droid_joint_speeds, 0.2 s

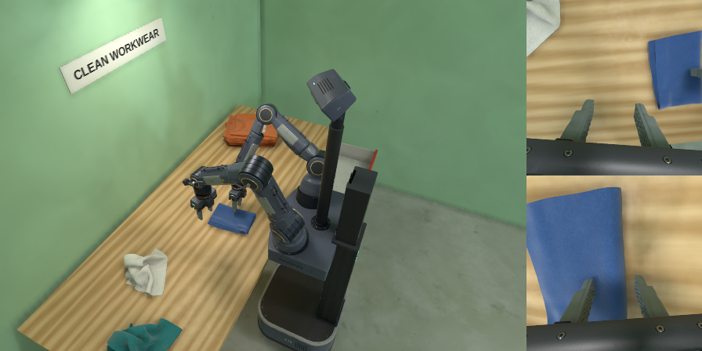R joints -8 57 9 105 -38 26 46, 425 -22 844, -1 20 -98, 5 -98 -20, 50. L joints -17 16 -17 108 -18 54 -1, 429 235 1062, 8 -2 -100, -20 -98 1, 50. Torso joints 581. Base. Camera -221 1014 2184, 32 -66 -68, -91 -42 -1

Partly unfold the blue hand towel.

[-0.10, 0.20, -0.16, -0.07, -0.05, -0.15, 0.11, 0.55, 0.00, 0.00, 0.00, 0.00, 0.00, 0.00, 0.00, 0.54, 0.000, 0.000, 0.000, 0.00]
